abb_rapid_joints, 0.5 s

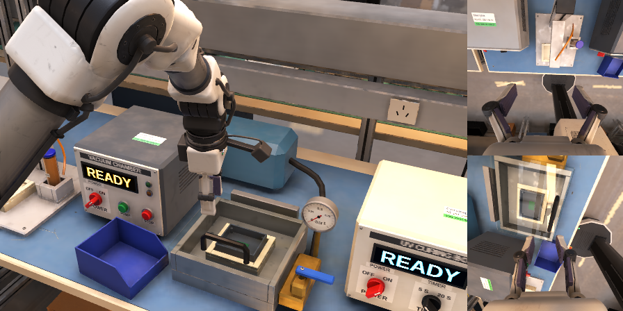R joints 155 30 110 -38 -40 90, 520 -393 1070, 15 2 -99, -96 -23 -15, 40. L joints 156 0 81 0 -75 0, 564 247 1255, 0 0 -100, 0 -100 0, 96. Torso joints 680. Camera -125 -727 1586, 79 35 -51, 42 -91 1
T_ROB_R: MoveAbsJ [155.2,29.8,109.6,-38.0,-39.8,90.1], vmax, fine, tool0;
T_ROB_R: g_MoveTo 39.8;
T_ROB_L: MoveAbsJ [156.2,0.0,80.7,0.1,-75.5,0.0], vmax, fine, tool0;
T_ROB_L: g_MoveTo 96.0;
Set_torso [680.0];

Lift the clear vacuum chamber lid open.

T_ROB_R: MoveAbsJ [152.4,36.3,112.0,-51.9,-36.3,111.6], vmax, fine, tool0;
T_ROB_L: MoveAbsJ [156.2,0.0,80.7,0.0,-75.5,0.0], vmax, fine, tool0;
